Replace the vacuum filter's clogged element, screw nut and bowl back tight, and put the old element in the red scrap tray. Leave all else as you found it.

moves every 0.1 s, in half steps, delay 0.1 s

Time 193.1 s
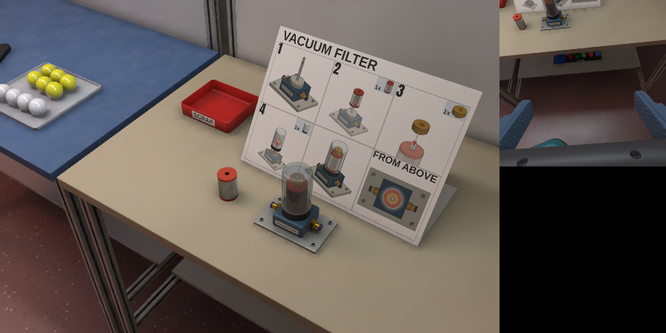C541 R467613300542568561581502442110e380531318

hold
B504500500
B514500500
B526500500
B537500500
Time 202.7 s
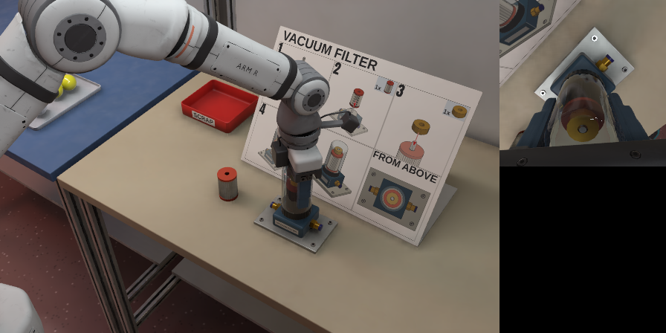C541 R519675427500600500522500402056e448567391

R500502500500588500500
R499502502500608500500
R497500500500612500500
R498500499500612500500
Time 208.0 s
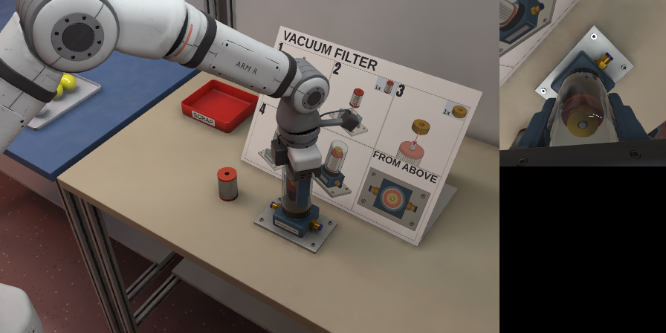C541 R518674426500600500521500402055e448567391

R504500501498592499500
R500500500500612500500
R500500500500616500500
R500500500500616500500
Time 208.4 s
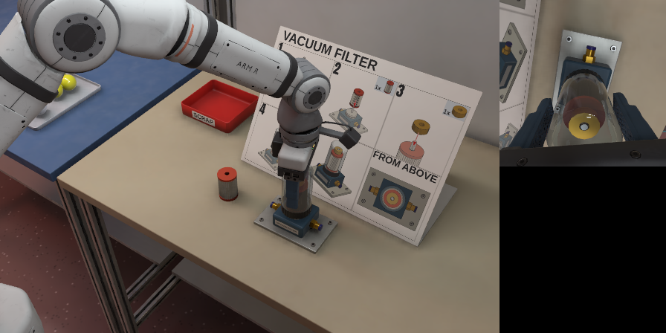C541 R519674427500600500457500410065e448567391

R500500500500616500500
R499500502500616500500
R500500500500614500500
R500500500500614500500
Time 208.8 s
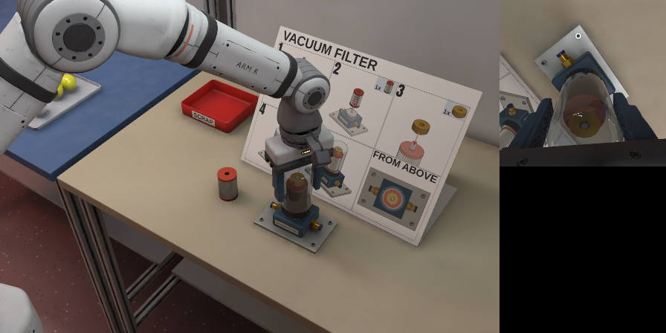C541 R519674427500600500404500471065e448567391

R498500499500616500500
R498498499500616500500
R500498500500614500500
R502498501500614500500
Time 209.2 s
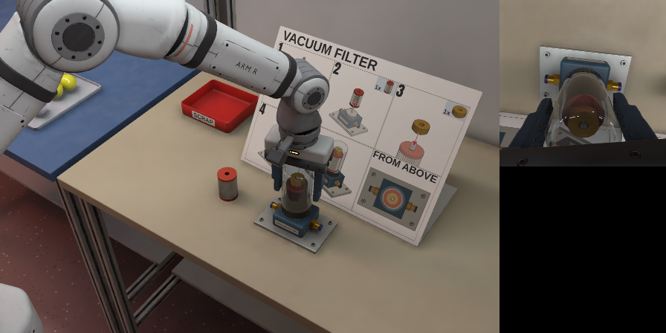C541 R519674426500600500414500550065e448567391

R500498500500616500500
R500500500500616500500
R500500500500616500500
R500500500502614501500
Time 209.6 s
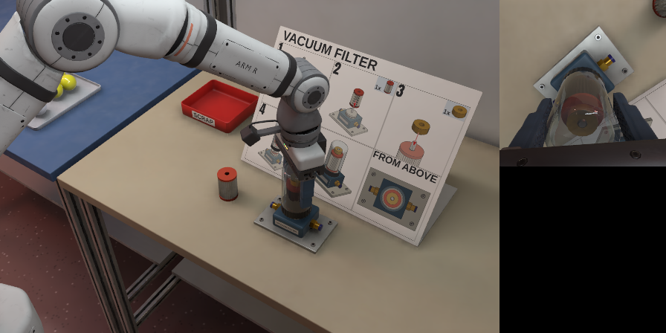C541 R519674426500600500479500598065e448567391

R498500499502614501500
R500500497500616500500
R501500498500608500500
R500500500500570500500
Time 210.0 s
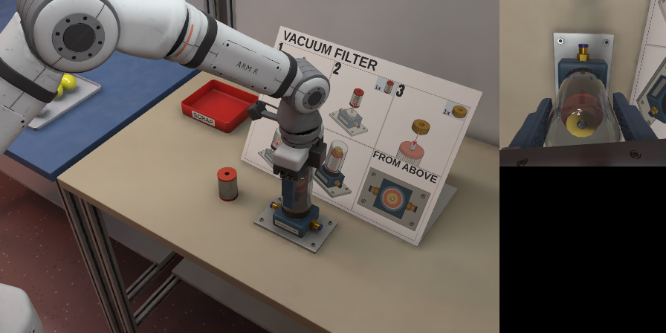C541 R519674426500600500557500582065e448567391

hold
R498498499500504500500
R500498500
R500500500500500500460
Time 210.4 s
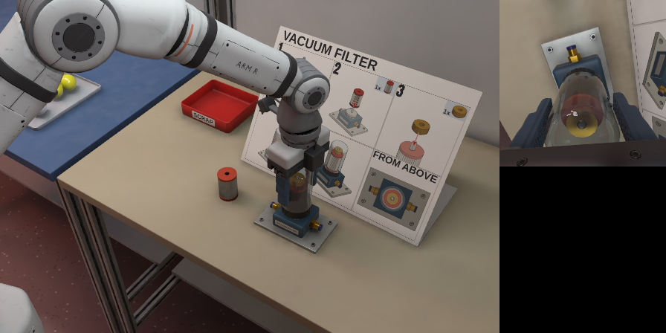C541 R519674426500600500573500568065e448567391

R500500500500500500460
R500500500500500500460
R502498501500500500460
R502500501500492500490
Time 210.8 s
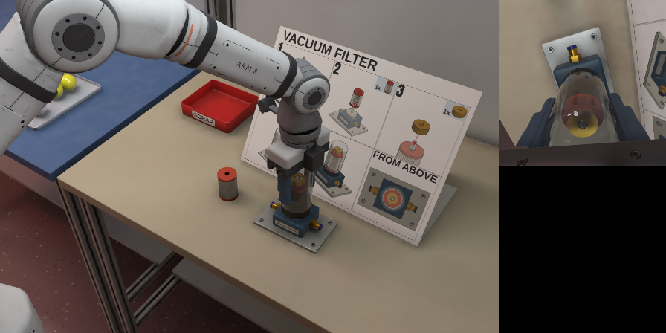C541 R519674426500600500573500568055e448567391

R502500501500452500490
R502500501500410500490
R502500501500388500500
R502500501500382500500
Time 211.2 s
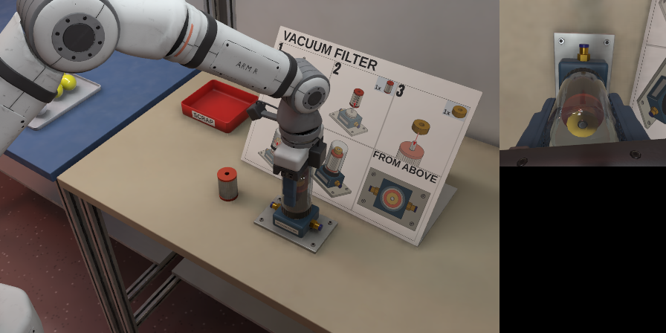C541 R519674426500600500539500592055e448567391

R502498501500382500500
R500498500500382500500
R500498500500382500500
R500498500500384500500
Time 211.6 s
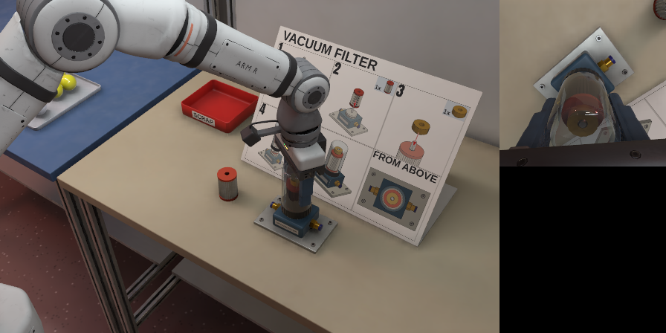C541 R519674426500600500457500590055e448567391

R500498500500384500500
R500498500500382500500
R501498498500382500500
R501496498500384500500
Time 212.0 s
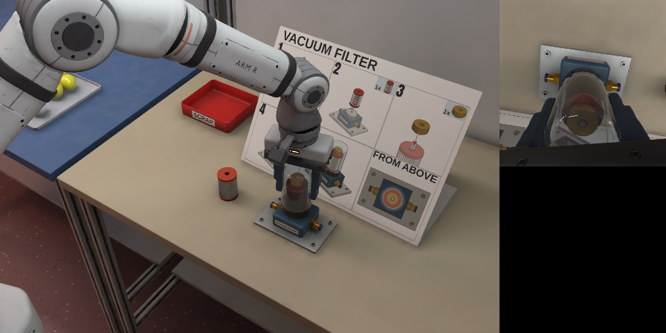C541 R519674427500600500404500528055e448567391

R501496498500384500500
R501496498500384500500
R501496498500382500500
R501496498500382500500
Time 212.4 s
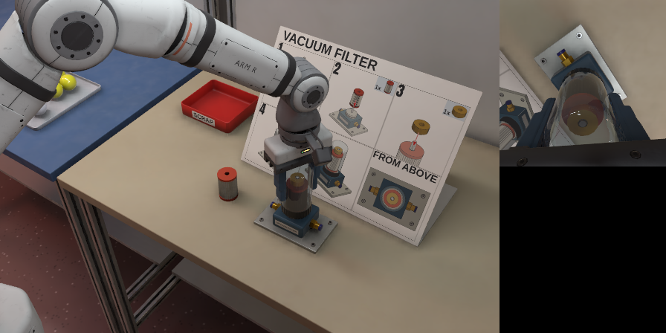C541 R518674427500600500414500448055e448566391

R501496498500384500500
R501496498500384500500
R501498498500384500500
R501498498500390500500
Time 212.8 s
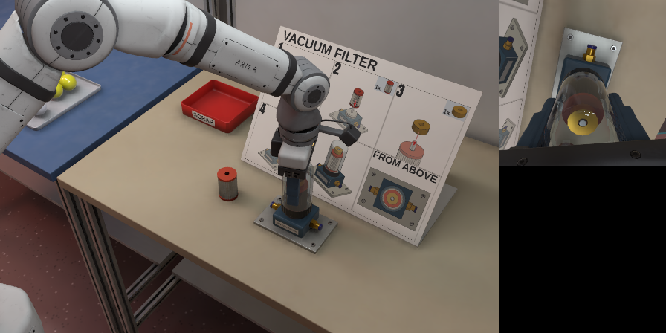C541 R518673427500600500481500402055e448566391

R501496498500430500500
R500494500501472498500
R500488500
R500482500500500500500
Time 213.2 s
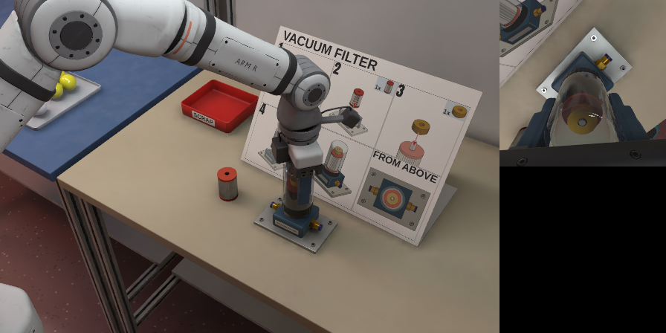C541 R519673426500600500523500403055e448566390

R502464501
R501446498
R500428497
R498418496
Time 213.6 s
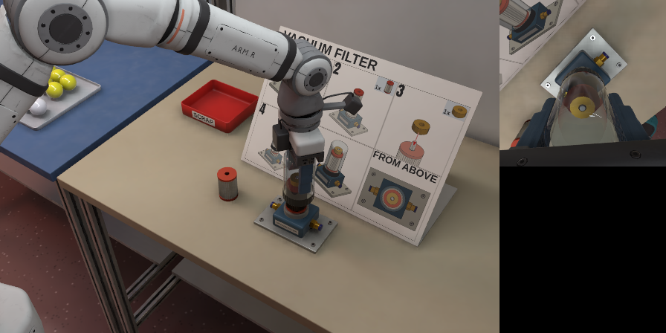C541 R519664426500600500523500403055e445563389

R500428500
R502444501
R502470501
hold
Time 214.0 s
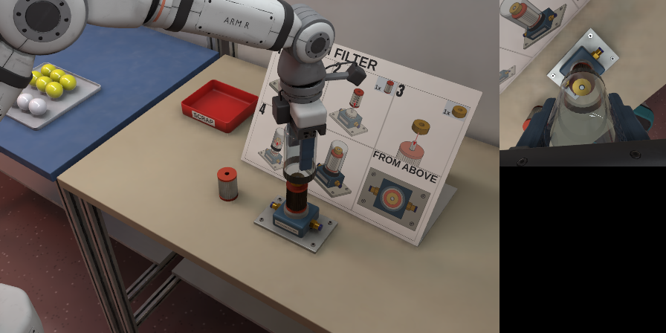C541 R519650426500600500523500403055e442559387

hold
hold
hold
R513500487500516500500
R526500472500538500500
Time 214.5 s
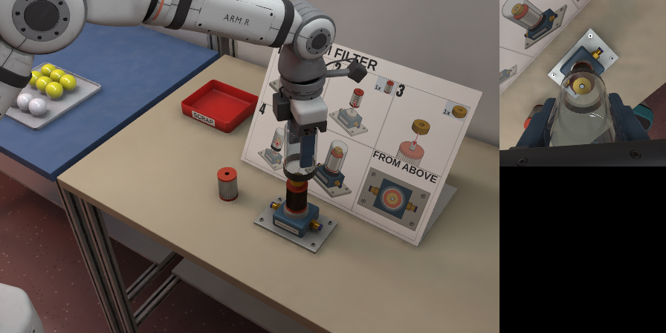C541 R519650426500600500522500403055e441558387

R546502454500570500500
R559502444500596500500
R564502441500610500500
R562500447498614499500
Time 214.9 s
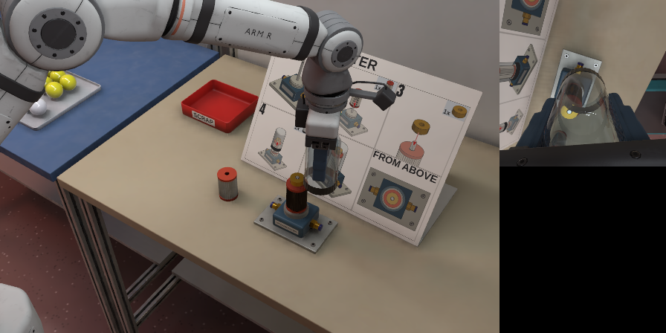C541 R529651417500600500468500405055e446562384

R553504455498616499500
R547510463498616499500
R540518468500614500500
R535526474500614500500
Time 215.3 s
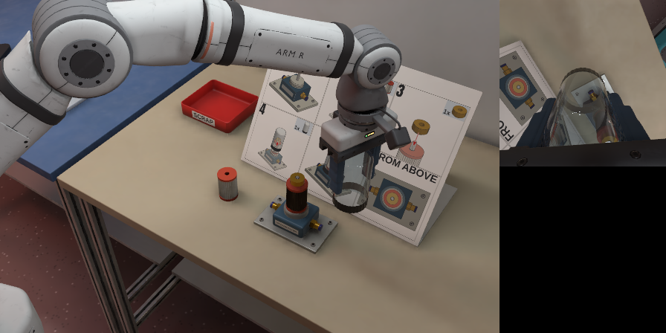C541 R540652407500600499408499460055e454568380

R527536478500616500500
R523546480500616500500
R519562485500616500500
R513574490500614500500
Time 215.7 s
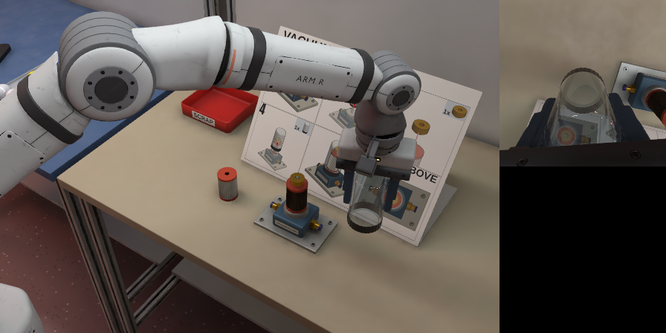C541 R546660403499600500408499540055e459575379

R506586495498612499500
R500586497498604499500
R498574499501574498500
R500552500501544498500
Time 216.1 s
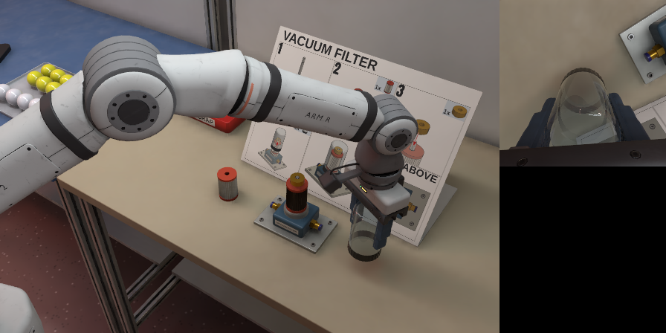C541 R547678402499600500462500592055e464583379

R500536497500520500500
R500526497500506500500
R501516498
R500504500
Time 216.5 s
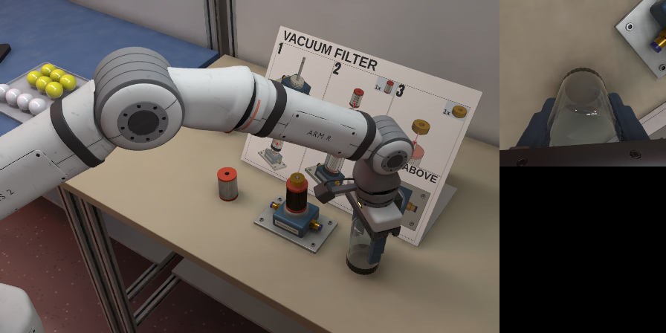C541 R547685401500600500474500597055e466587380

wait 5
R500498500
hold
hold
R500498500500500500514
R500498500500500500512
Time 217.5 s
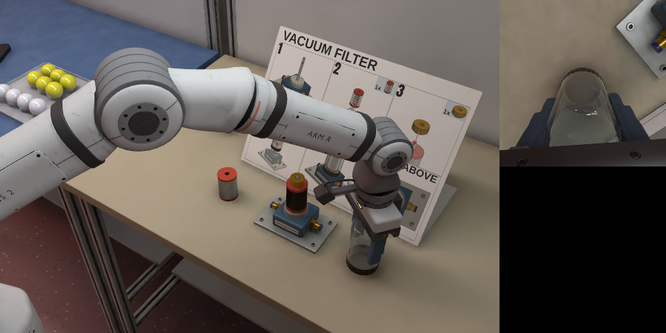C541 R547686402500600500474500596055e466587380

hold
hold
R499490502500508500500
R499472502500522500500
